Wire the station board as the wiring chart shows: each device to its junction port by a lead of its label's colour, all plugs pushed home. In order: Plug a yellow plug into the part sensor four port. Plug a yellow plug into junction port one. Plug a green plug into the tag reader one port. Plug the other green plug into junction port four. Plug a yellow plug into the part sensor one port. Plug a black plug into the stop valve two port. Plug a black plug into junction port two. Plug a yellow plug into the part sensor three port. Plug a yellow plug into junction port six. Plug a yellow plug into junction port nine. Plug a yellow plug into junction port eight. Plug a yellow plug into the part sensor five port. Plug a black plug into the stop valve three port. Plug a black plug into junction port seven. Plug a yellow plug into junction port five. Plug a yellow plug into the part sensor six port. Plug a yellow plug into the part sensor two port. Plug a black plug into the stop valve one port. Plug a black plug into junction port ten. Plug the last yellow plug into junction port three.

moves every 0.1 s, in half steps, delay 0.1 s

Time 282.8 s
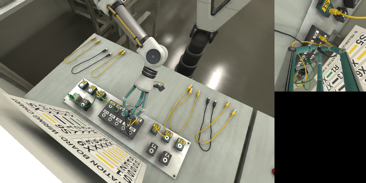C563 R486650297461569440465428440018t500478699i508505698m486506701e460550391

R504506502
R504504500
R504504500
hold
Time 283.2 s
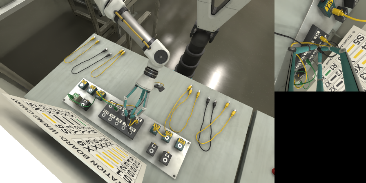C563 R486651297458562434471422445018t500478699i508505698m486506701e460553390

R502502500
R502502500
R502502500
R502502500
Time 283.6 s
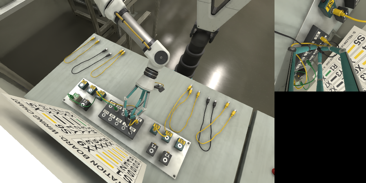C563 R486652297458562434471422445018t500478699i508505698m486506701e460554390

R502502500
R502504502
R504504502
R504504502
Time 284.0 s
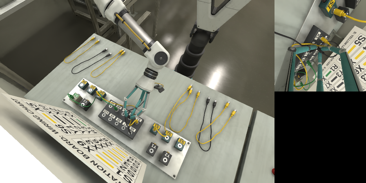C563 R486653297458562434471422445019t500478699i507506698m486507701e460554389

hold
hold
hold
Rt500504500i510502501m499501497
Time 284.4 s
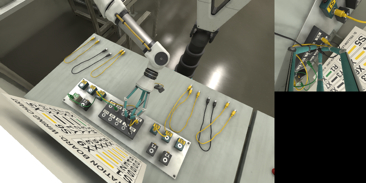C563 R486653297458562434471422445020t500478699i507507698m485508702e460555389

Ri512502501
R502498500504502498500i511502501m499501497
R500492498509502495500i503501500m499500500
R498488496517502490500i498500500m500500501
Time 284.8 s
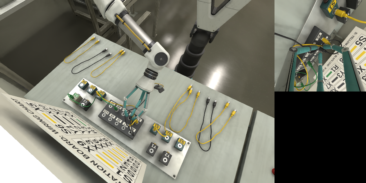C563 R486654298458563434471422445024t500482699i518509700m485509699e460555389

R496484496526502483500i497500500
R494482495532502477500i497500500
R495478493535502475500
R495478491535502475500
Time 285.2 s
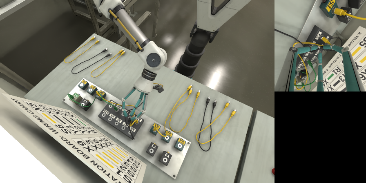C563 R485653297462574444464432436023t500482699i516509699m485509699e460549391

R495480489537502476500
R495482487537502476500
R495484487537502474500
R495484487535502473500e505508486
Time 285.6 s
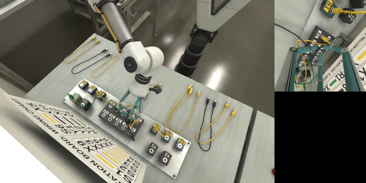C563 R484651297473588462455453424023t500482699i515509699m485509699e461545391

R493484489535502473500
R493486489535502475500
R495490487537500476500
R495494489532500477500
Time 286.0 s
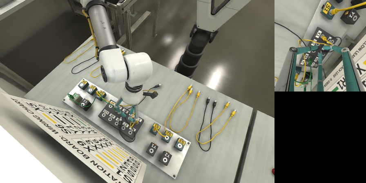C563 R484649296487597481449477417023t500482699i515509699m485509699e463547387

R499496492526500483500
R500496496517502488500
R502496498
R502496500504502496500
